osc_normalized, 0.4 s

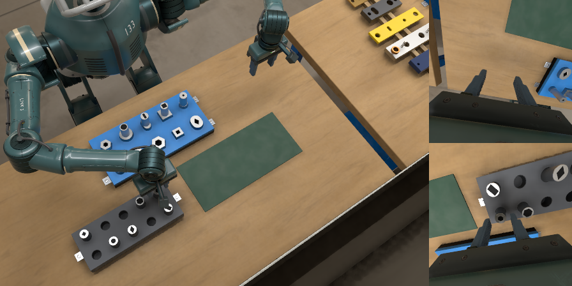R 516 -85 85, 0 0 -100, 1 -100 0, 42. L 360 379 157, 0 0 -100, 1 -100 0, 60. Base. Camera 882 -210 1253, -31 27 -91, 53 84 6

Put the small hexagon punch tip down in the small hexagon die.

[0.000, 0.001, -0.126, 0.000, 0.000, 0.000, 0.23, 0.000, 0.000, 0.000, 0.000, 0.000, 0.000, -0.08, 0.000, 0.000, 0.000]
